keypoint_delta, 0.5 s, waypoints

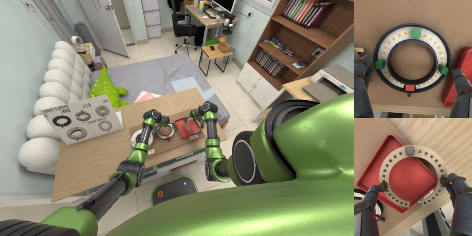R 132 820 464, 0 100 0, 93 0 -36, 126, tips 0 -77 145, 12 75 146, -12 74 146. L -94 863 435, 1 100 -1, 93 0 36, 126, tips 0 86 139, 12 -84 141, -12 -84 141. Base. Camera 1704, 0 85 53, 100 0 0

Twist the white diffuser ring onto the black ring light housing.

R500500500507500497493500503t500512504i500490503m500491503 L460458493488499528516501473t500500500i500500500m500500500 B500500500
